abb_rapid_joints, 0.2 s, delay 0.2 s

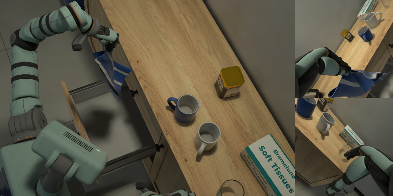R joints 125 83 -68 137 -129 107 -131, 468 -162 951, 0 0 -100, 100 0 0, 81, tips 13 -10 103, 18 89 104, 3 90 105. L joints 42 91 32 111 140 -122 61, 468 374 1035, 5 -1 -100, -95 29 -5, 0, tips 9 -36 105, 18 -40 105, 2 -43 107. Torso joints 81. Camera 208 -305 2200, 23 36 -90, 91 -40 8
T_ROB_R: MoveAbsJ [124.6,82.9,-68.0,136.7,-128.6,107.1,-130.6], vmax, fine, tool0;
T_ROB_R: g_MoveTo 80.6;
T_ROB_R: Set_thumb [12.6,-10.4,103.3];
T_ROB_R: Set_index [17.8,89.0,104.3];
T_ROB_R: Set_middle [3.4,89.6,105.3];
T_ROB_L: MoveAbsJ [42.3,91.4,31.7,111.2,139.7,-122.4,60.6], vmax, fine, tool0;
T_ROB_L: g_MoveTo 0.0;
T_ROB_L: Set_thumb [8.9,-35.8,105.1];
T_ROB_L: Set_index [18.4,-39.9,104.8];
T_ROB_L: Set_middle [2.0,-43.2,106.7];
Set_torso [81.0];

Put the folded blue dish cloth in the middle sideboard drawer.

T_ROB_R: MoveAbsJ [125.6,83.0,-67.6,136.5,-128.1,107.8,-131.1], vmax, fine, tool0;
T_ROB_L: MoveAbsJ [36.1,84.1,39.0,107.3,155.0,-133.5,43.5], vmax, fine, tool0;
T_ROB_L: Set_thumb [17.0,-73.3,84.7];
T_ROB_L: Set_index [13.6,-18.0,91.5];
T_ROB_L: Set_middle [4.9,-28.6,98.4];
Set_torso [77.7];
